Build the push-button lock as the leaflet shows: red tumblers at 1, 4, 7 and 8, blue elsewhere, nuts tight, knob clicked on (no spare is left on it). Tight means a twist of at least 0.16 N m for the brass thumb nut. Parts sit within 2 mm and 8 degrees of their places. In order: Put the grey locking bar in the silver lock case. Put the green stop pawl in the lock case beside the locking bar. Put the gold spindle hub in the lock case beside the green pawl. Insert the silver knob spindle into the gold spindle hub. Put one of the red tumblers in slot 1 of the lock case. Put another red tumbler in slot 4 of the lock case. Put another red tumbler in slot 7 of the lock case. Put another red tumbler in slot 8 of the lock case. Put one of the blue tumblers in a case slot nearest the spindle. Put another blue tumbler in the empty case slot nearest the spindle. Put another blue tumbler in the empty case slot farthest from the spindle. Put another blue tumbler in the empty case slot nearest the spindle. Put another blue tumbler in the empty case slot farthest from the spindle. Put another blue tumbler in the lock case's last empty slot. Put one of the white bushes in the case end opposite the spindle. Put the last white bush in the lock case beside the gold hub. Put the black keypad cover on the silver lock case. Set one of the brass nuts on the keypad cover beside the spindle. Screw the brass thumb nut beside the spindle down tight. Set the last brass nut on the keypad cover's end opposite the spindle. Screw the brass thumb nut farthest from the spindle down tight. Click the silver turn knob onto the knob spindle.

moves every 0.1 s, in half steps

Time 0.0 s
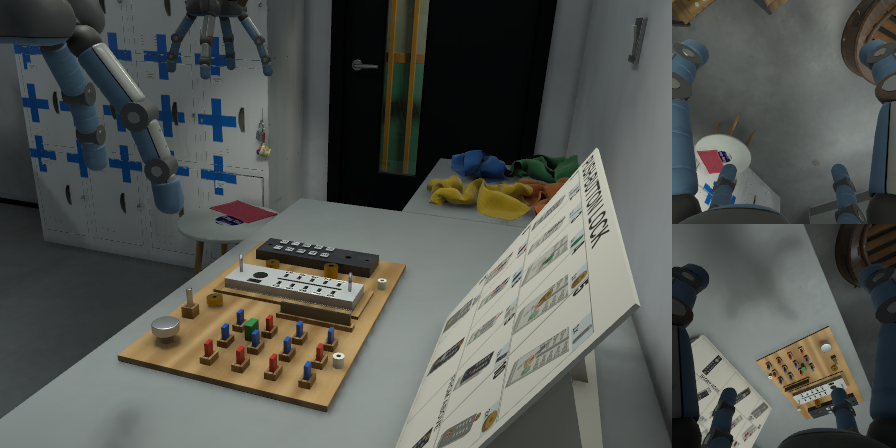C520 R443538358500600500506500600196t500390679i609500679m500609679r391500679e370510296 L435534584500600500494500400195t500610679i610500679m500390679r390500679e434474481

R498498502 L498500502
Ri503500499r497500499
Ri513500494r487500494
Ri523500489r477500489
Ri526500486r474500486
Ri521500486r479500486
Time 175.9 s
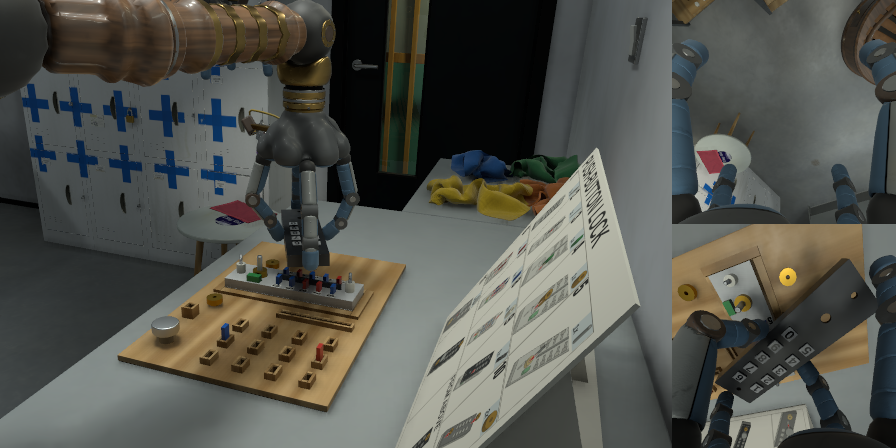C520 R491581452500600500598500522053t500464679i619500676m500536678r384500677e428508368 L435534584500600500494500400195t500610679i610500679m500390679r390500679e434474481

R494496479500416502500e496498487
R494498477500416500500e497492483
R493498474500416500500i499500501e497492483
R493496474500422502500e495494483
R492496476500432500500e497494485
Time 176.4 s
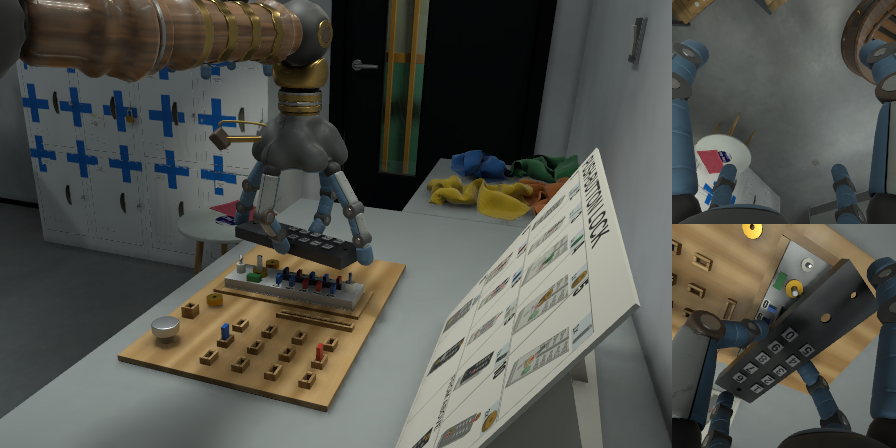C520 R490581446500600500553500585053t500464678i616500677m500536679r384500677e427506362 L435534584500600500494500400195t500610679i610500679m500390679r390500679e434474481

R493502480500452500500e496496487
R495506485500476500500e497504493
R496508491
hold
R498498500500500500500
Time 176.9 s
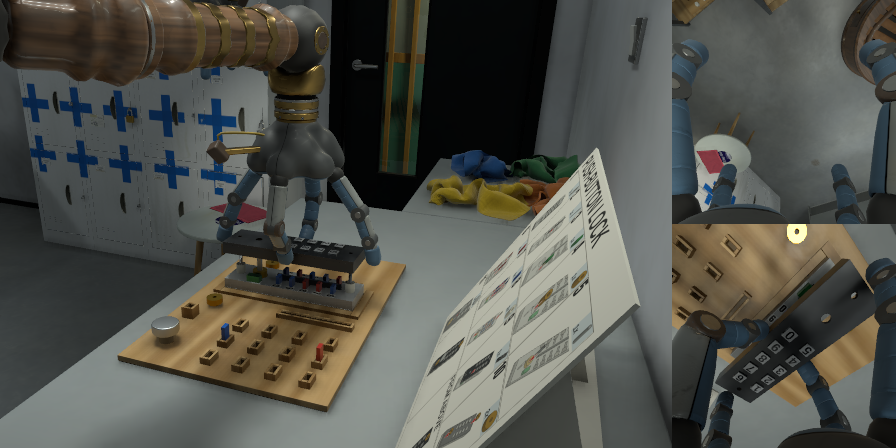C520 R489583442500600500532500595053t500464678i616500677m500536679r384500677e426506359 L435534584500600500494500400195t500610679i610500679m500390679r390500679e434474481

hold
hold
hold
R498508498502500500500
R498520498
R496524497502498500500
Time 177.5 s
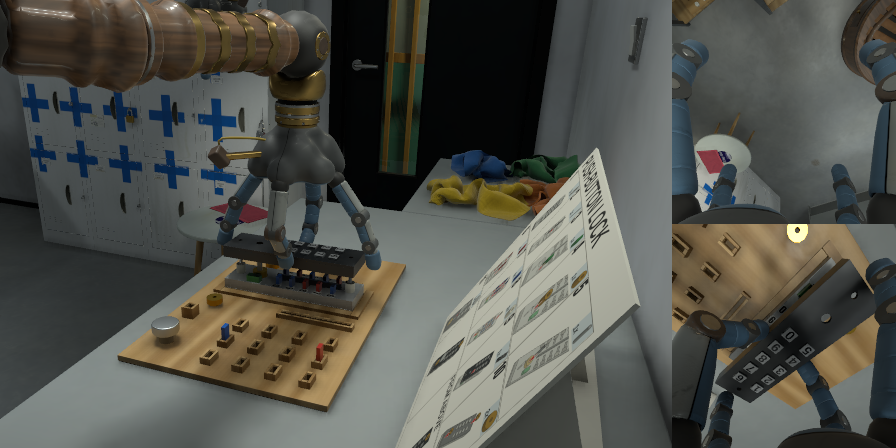C520 R489585442500600500531500595053t500464678i616500677m500536679r384500677e425508359 L435534584500600500494500400195t500610679i610500679m500390679r390500679e434474481

R496518497
R498512498
R498506500
R498502500
hold
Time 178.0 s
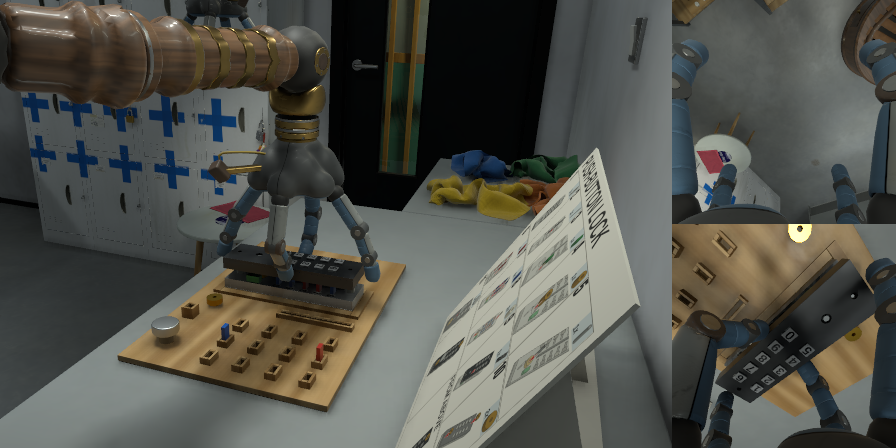C520 R489589442499600501530499595053t500464678i616500677m500536679r384500677e425511359 L435534584500600500494500400195t500610679i610500679m500390679r390500679e434474481

hold
hold
R498498500500502500500
R500498502
R498500502
R498500500
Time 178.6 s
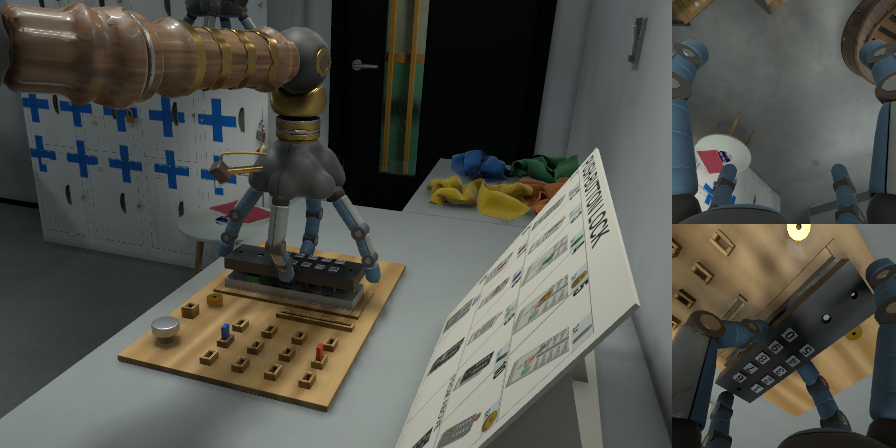C520 R489589443499600501531499595053t500464678i616500677m500536679r384500677e425511360 L435534584500600500494500400195t500610679i610500679m500390679r390500679e434474481

R498502500
hold
hold
hold
R496504499
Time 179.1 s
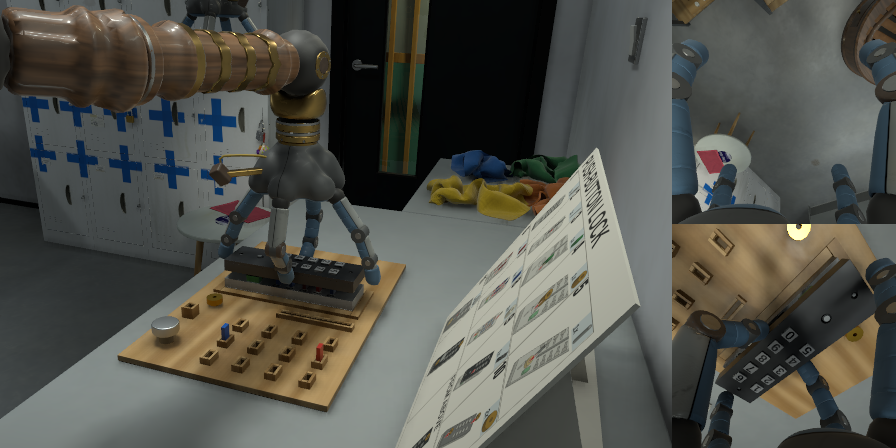C520 R489590443499600501531499595053t500464678i616500677m500536679r384500677e425511360 L435534584500600500494500400195t500610679i610500679m500390679r390500679e434474481

R496512499
R496512497
R498506498
hold
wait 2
R498498500t500505498m500491497
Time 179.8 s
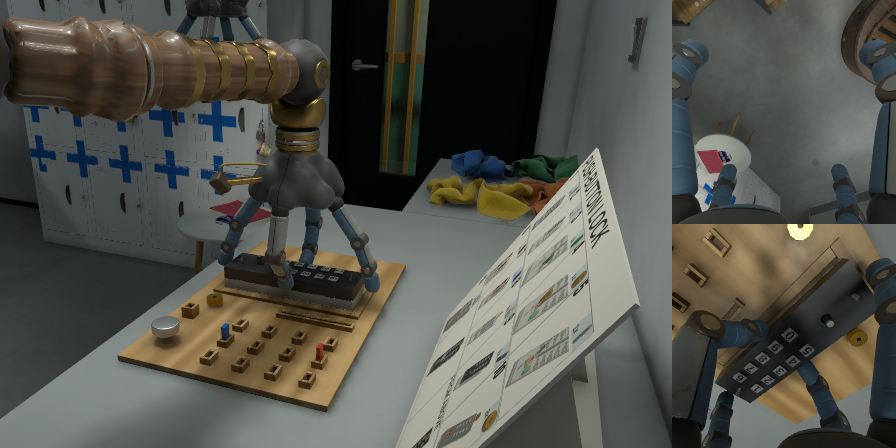C520 R489593442499600501531499595053t500464678i616500677m500537679r384500677e425513360 L435534584500600500494500400195t500610679i610500679m500390679r390500679e434474481

Rt500499500m500499500
Rm500501500
Rt500499500m500502500
Rt500499500m500502500
Rt500499500
hold
Ri510500495m500501500r490500495
R496488499t500499500i517500491r483500491e502492502
R494472499i517500490r483500490e502484498
